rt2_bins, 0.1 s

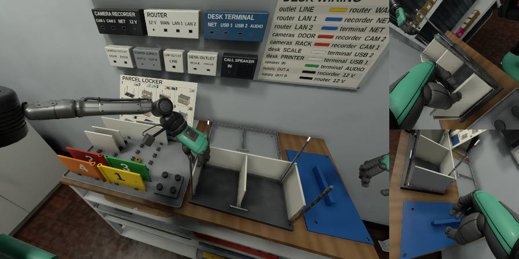R 448 -400 192, 0 0 -100, 50 87 0, 25, tips 15 27 124, 21 67 126, 4 67 125, -12 67 122, -27 70 109. L 425 110 160, 6 -5 -100, 17 98 -4, 1, tips 16 -38 125, 21 -55 126, 4 -53 125, -13 -51 122, -27 -51 110. Base. Head 15 40. Camera 97 22 615, 72 20 -67, 27 -96 -1

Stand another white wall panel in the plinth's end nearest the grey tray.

0 128 128 128 128 128 128 191 128 128 128 128 128 128 128 128 128 128 128 128 128 128 128 128 127 127 128 126 128 254 128 128 128 128 128 128 128 128 128 128 128 128 128 128 128 128 128 128 128 128
